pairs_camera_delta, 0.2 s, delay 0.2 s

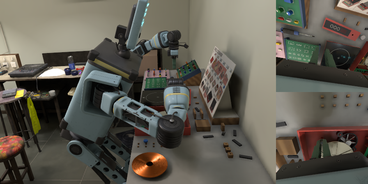R 196 158 1171, 8 91 40, -99 12 -8, 8. L 251 -178 1578, 7 92 39, -9 40 -91, 21. Base. Camera 673, -7 -92 -39

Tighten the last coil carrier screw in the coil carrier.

R: position x=+0 y=+2 z=+1 rotation rx=-0.1 ry=+0.4 rz=+0.2 grip=+14 | L: position x=+0 y=+0 z=+0
